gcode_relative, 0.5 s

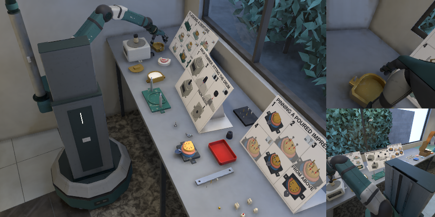R 361 -652 847, 18 3 -98, 17 -99 0, 96, tips 15 -9 124, 21 102 125, 4 102 125. Base. Camera -1490 38 1940, 70 -28 -66, -36 -93 0

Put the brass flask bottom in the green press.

G91 G1 X-0.4 Y-0.9 Z-20.1
